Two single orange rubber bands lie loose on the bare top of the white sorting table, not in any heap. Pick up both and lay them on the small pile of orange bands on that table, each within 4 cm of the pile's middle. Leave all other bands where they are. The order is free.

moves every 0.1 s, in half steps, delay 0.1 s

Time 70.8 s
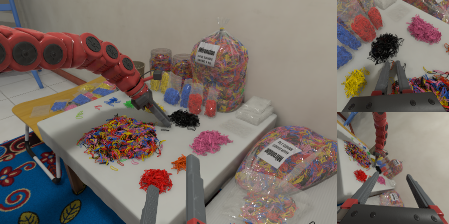C530 R502565315506493600564424491080e452587242 L500609417559581506510500400018e431535376

hold
hold
hold
hold
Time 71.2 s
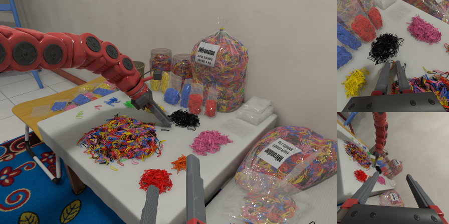C530 R502565315506493600564424491080e452587242 L500609417559581506510500400018e431535376

hold
hold
hold
hold
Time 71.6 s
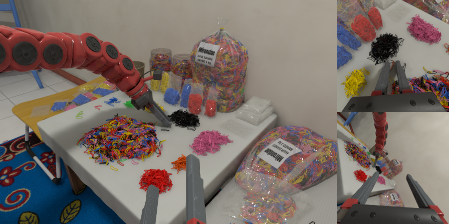C530 R502565315506493600564424491080e452587242 L500609417559581506510500400018e431535376

hold
hold
hold
hold
hold
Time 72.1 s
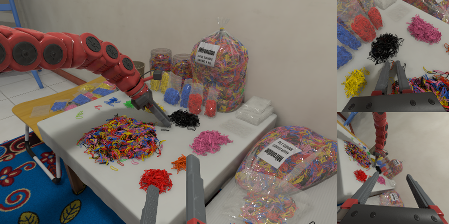C530 R502565315506493600564424491080e452587242 L500609417559581506510500400018e431535376

hold
hold
hold
hold
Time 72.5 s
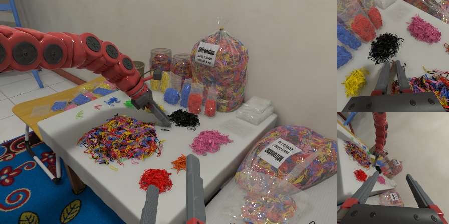C530 R502565315506493600564424491080e452587242 L500609417559581506510500400018e431535376

hold
hold
hold
hold
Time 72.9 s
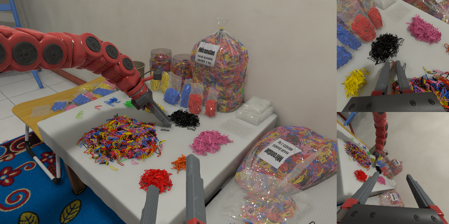C530 R502565315506493600564424491080e452587242 L500609417559581506510500400018e431535376

hold
hold
hold
hold
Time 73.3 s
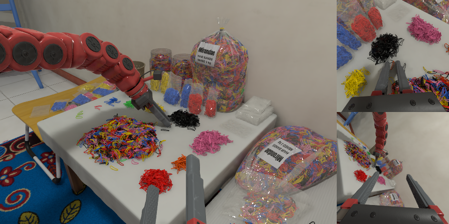C530 R502565315506493600564424491080e452587242 L500609417559581506510500400018e431535376

hold
hold
hold
hold
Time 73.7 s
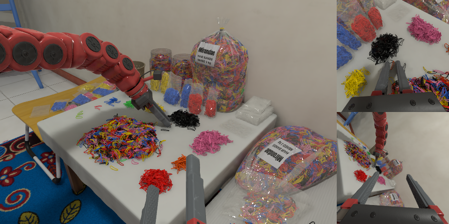C530 R502565315506493600564424491080e452587242 L500609417559581506510500400018e431535376

hold
hold
hold
L498506501
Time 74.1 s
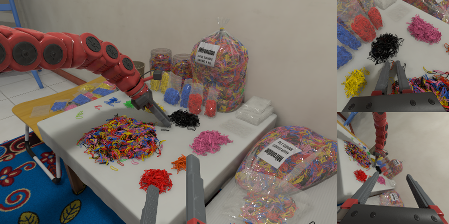C530 R502565315506493600564424491080e452587242 L500609417559581506510500400018e431535376

L498508501500500500497
L498508501500500500496
L497508499500500500509
L499508498501500502497
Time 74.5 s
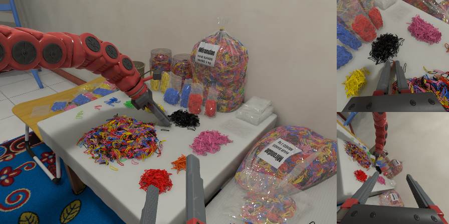C530 R502565315506493600564424491080e452587242 L500609417559581506510500400014e431535377

hold
L499508496501500502497
L499508498500500500497
hold
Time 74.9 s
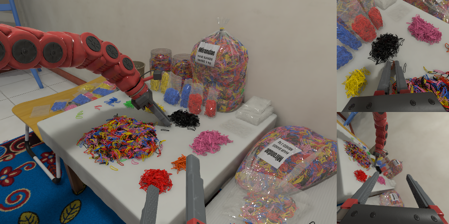C530 R502565315506493600564424491080e452587242 L500609417559581506510500400012e431535377

hold
hold
L499508498500500500497
hold
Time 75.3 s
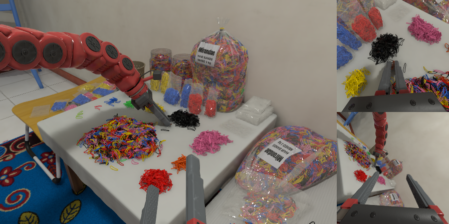C530 R502565315506493600564424491080e452587242 L500609417559581506510500400004e431535377

L497506499500500500497
L499498498
L499486498
L499468498
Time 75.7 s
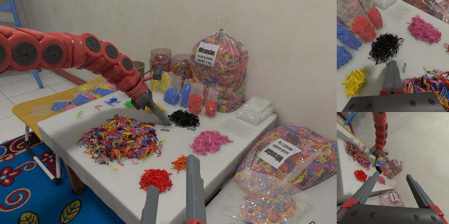C530 R502565315506493600564424491080e452587242 L499609417559581506510500400000e431536377

L500450500e512466485
L502444499
L501448497
L501464497
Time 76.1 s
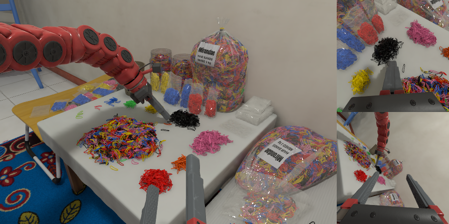C530 R502565315506493600564424491080e452587242 L499602417559581506510500400000e432533374

L499480498
hold
hold
hold
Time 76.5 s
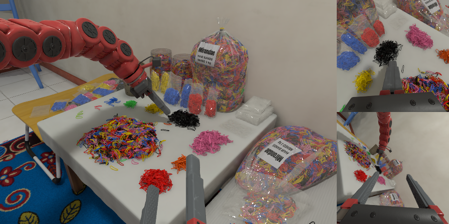C530 R502565315506493600564424491080e452587242 L500599417559581506510500400000e433530373

hold
hold
hold
hold
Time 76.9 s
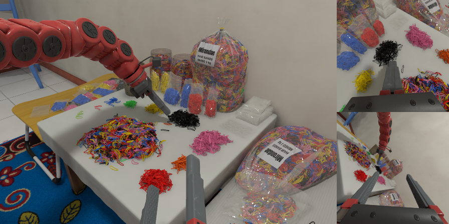C530 R502565315506493600564424491080e452587242 L500599417559581506510500400000e433530373

hold
hold
L500500500
hold
hold
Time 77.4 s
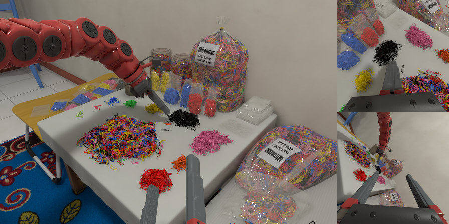C530 R502565315506493600564424491080e452587242 L500599417559581506510500400000e433530373

hold
hold
hold
hold
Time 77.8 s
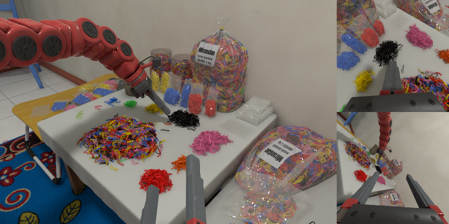C530 R502565315506493600564424491080e452587242 L500599417559581506510500400000e433530373

hold
hold
hold
hold
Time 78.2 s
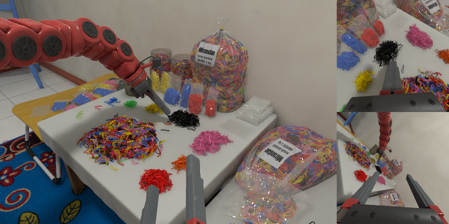C530 R502565315506493600564424491080e452587242 L500599417559581506510500400000e433530373

hold
hold
hold
hold
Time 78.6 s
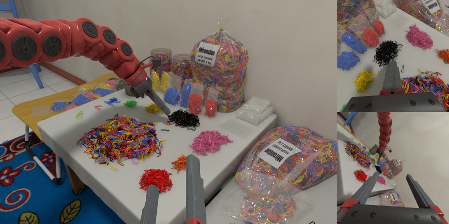C530 R502565315506493600564424491080e452587242 L500599417559581506510500400000e433530373

hold
hold
hold
hold
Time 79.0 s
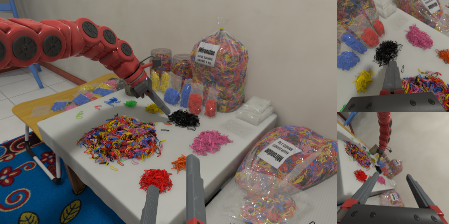C530 R502565315506493600564424491080e452587242 L500599417559581506510500400000e433530373

hold
hold
hold
hold
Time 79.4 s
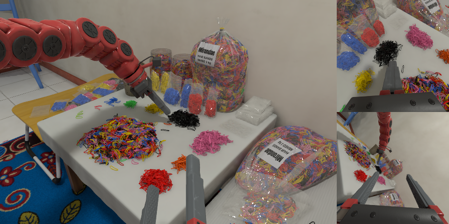C530 R502565315506493600564424491080e452587242 L500599417559581506510500400000e433530373

hold
hold
hold
hold
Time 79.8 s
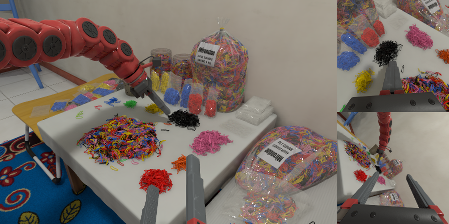C530 R502565315506493600564424491080e452587242 L500599417559581506510500400000e433530373

hold
hold
hold
hold
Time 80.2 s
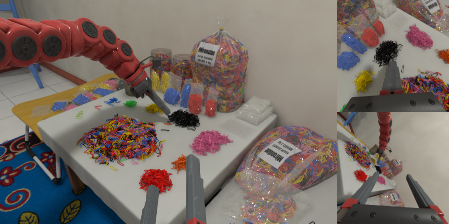C530 R502565315506493600564424491080e452587242 L500599417559581506510500400000e433530373

hold
hold
hold
hold
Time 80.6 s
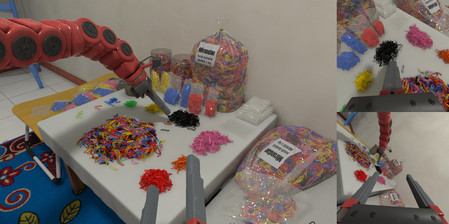C530 R502565315506493600564424491080e452587242 L500599417559581506510500400000e433530373

hold
hold
hold
hold
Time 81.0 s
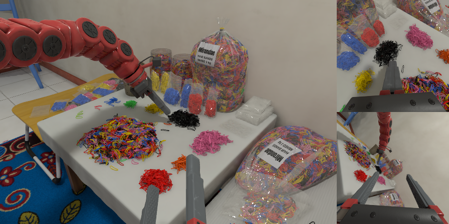C530 R502565315506493600564424491080e452587242 L500599417559581506510500400000e433530373

hold
hold
hold
hold
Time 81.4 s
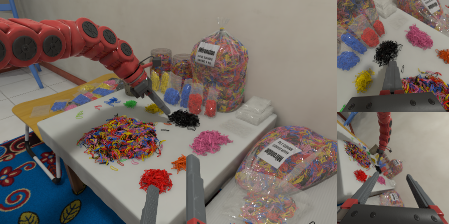C530 R502565315506493600564424491080e452587242 L500599417559581506510500400000e433530373

hold
hold
hold
hold
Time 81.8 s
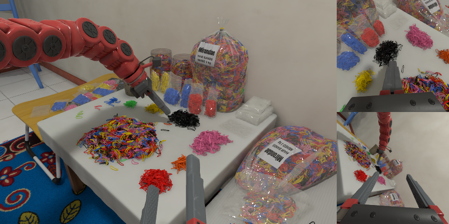C530 R502565315506493600564424491080e452587242 L500599417559581506510500400000e433530373

hold
hold
hold
hold
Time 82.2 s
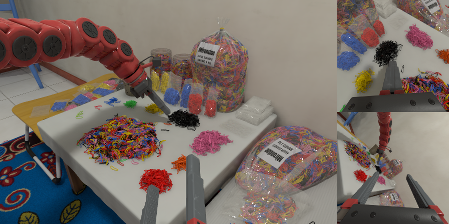C530 R502565315506493600564424491080e452587242 L500599417559581506510500400000e433530373

hold
hold
hold
hold
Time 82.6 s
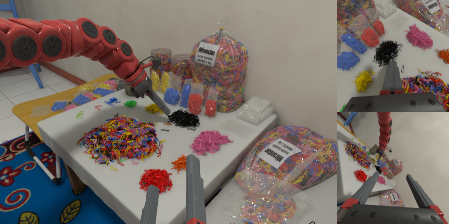C530 R502565315506493600564424491080e452587242 L500599417559581506510500400000e433530373

hold
hold
hold
hold
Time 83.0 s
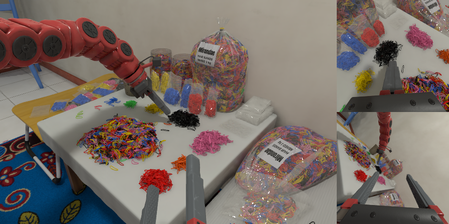C530 R502565315506493600564424491080e452587242 L500599417559581506510500400000e433530373

hold
hold
hold
hold
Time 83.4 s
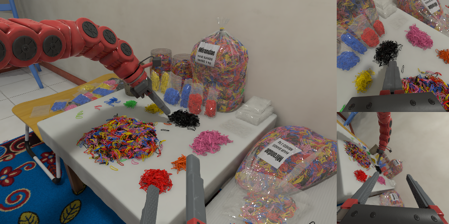C530 R502565315506493600564424491080e452587242 L500599417559581506510500400000e433530373

hold
hold
hold
hold
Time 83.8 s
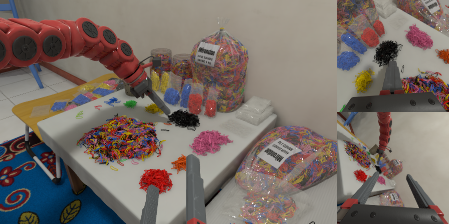C530 R502565315506493600564424491080e452587242 L500599417559581506510500400000e433530373

hold
hold
hold
hold
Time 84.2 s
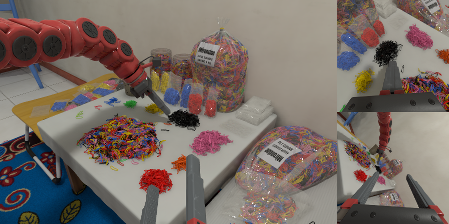C530 R502565315506493600564424491080e452587242 L500599417559581506510500400000e433530373

hold
hold
hold
hold
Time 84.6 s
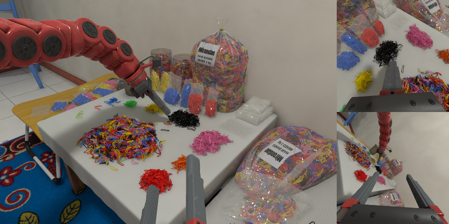C530 R502565315506493600564424491080e452587242 L500599417559581506510500400000e433530373

hold
hold
hold
hold
